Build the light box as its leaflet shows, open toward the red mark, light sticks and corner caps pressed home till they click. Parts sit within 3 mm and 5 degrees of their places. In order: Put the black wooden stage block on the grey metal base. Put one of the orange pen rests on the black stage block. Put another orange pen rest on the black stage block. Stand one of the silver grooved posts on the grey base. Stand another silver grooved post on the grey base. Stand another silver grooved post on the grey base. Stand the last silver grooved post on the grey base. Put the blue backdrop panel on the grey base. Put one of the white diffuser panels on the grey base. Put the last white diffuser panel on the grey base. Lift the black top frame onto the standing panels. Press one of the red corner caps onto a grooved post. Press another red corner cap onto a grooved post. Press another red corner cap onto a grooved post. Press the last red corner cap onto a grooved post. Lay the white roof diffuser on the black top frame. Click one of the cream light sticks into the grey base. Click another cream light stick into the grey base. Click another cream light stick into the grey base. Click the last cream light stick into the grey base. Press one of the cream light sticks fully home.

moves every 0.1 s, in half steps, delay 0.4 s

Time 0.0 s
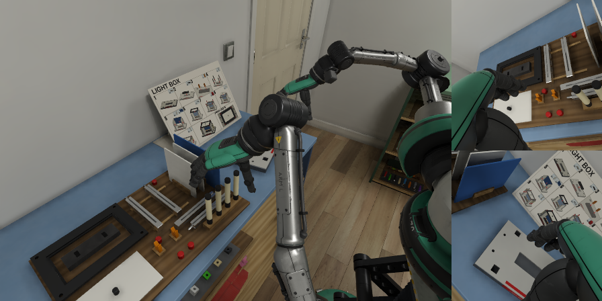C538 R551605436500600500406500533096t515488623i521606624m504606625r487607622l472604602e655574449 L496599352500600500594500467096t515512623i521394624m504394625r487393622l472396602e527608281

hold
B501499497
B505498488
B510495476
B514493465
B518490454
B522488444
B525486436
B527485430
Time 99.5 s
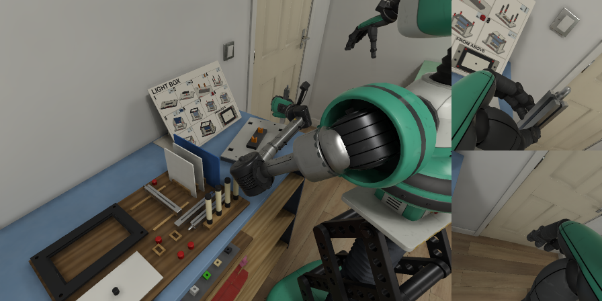C538 R627575504500600500453500588096t515488623i521606624m504606625r487607622l472604602e711536438 L560625498541532586590500457013t515467624i524439625m508438625r490457556l478458551e514618378

L499514498494498500500
L499512498t505465483
L500510500498500499500
L500508500
L501506498
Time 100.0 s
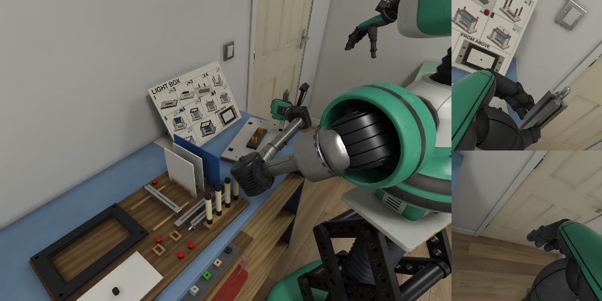C538 R627575504500600500453500588096t515488623i521606624m504606625r487607622l472604602e711536438 L560629498540537584591498458013t515467624i524439625m508438625r490457556l478458551e514618379

hold
hold
hold
hold
hold
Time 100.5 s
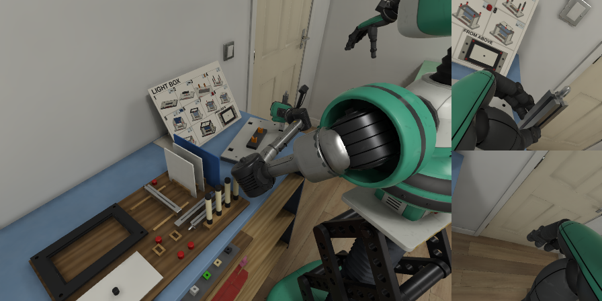C538 R627575504500600500453500588096t515488623i521606624m504606625r487607622l472604602e711536438 L560631498540538584591497458013t516467624i524439625m508438625r490457556l478458551e515619378

L501500498499500502500
L501502498499498502500
hold
L500502500501498502500
L500504500t506465483m497519490
L501504498500500500500
L501504498m499518491
L501508498t505465483m502516492e498496501
L500508500
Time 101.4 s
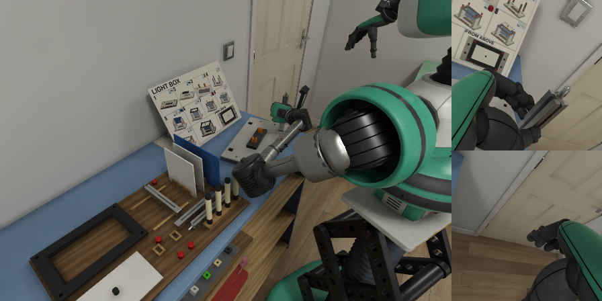C538 R627575504500600500453500588096t515488623i521606624m504606625r487607622l472604602e711536438 L560632497538538584591499459013t516467624i524439625m508438625r490457556l478458551e515619378

L500510500
L500512500t502465483
L500514500
L500514500
L500516500
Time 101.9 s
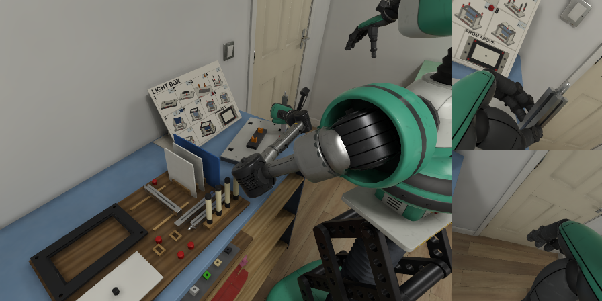C538 R627575504500600500453500588096t515488623i521606624m504606625r487607622l472604602e711536438 L560633497538538584591499459013t518467624i524439625m506440625r490457556l478458551e515619378

Lt500465483
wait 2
L500514500
hold
L500512500t499466484
L500510500
hold
L500508500
L500506500t498465484
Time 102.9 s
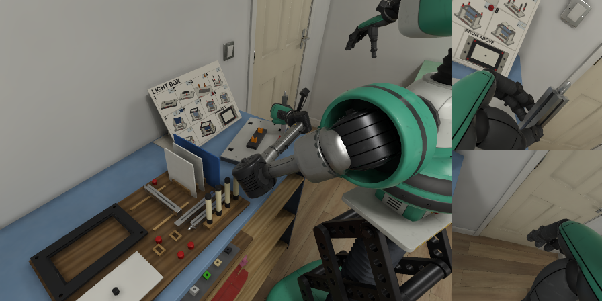C538 R628575504500600500453500588096t515488623i521606624m504606625r487607622l472604602e711536438 L560633497539537584591499459013t519467624i524438626m506439625r490457556l478458551e516619378

hold
L500504500
hold
L498502499
hold
hold
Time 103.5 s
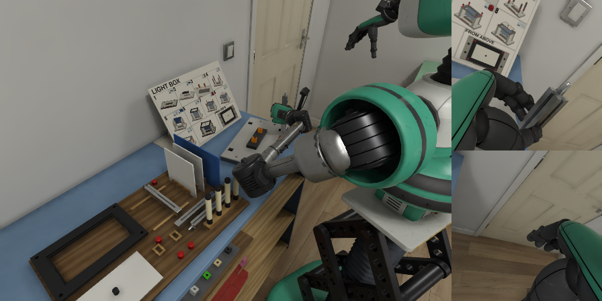C538 R628575504500600500453500588096t515488623i521606624m504606625r487607622l472604602e711536438 L560633497539538584591499459013t517467624i524439625m506439625r490457556l478458551e516619378

L500502500
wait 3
Lt498465483m499515493
L499498502
hold
L500496500
L498496499
L498494499
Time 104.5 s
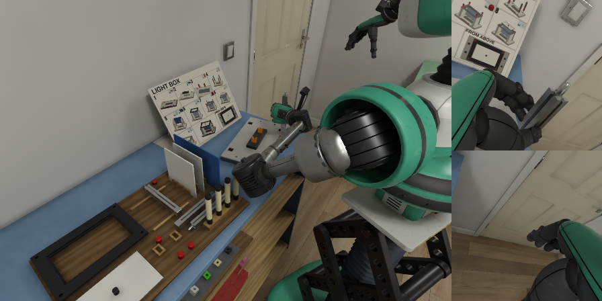C538 R627575504500600500453500588096t515488623i521606624m504606625r487607622l472604602e711536438 L560632497539538584591499459013t516467624i524439625m505439625r490457556l478458551e515619378

hold
Lt504466484m500518491
hold
hold
Lt506472489i498513495m501516493
